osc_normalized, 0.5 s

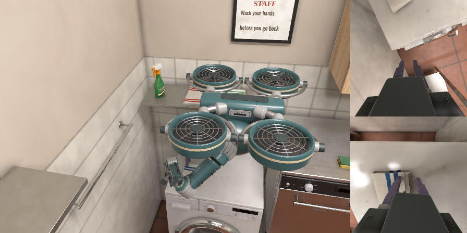R 285 -222 879, 1 7 -100, -7 -100 -7, 41. L 298 93 986, 6 -18 -98, -95 30 -11, 24. Camera -40 1141 2225, 23 -79 -56, -97 -25 -5

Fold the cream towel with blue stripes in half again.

[-0.049, 0.000, 0.144, 0.228, -0.017, 0.001, -0.11, 0.000, 0.000, 0.000, 0.000, 0.000, 0.000, 0.39]
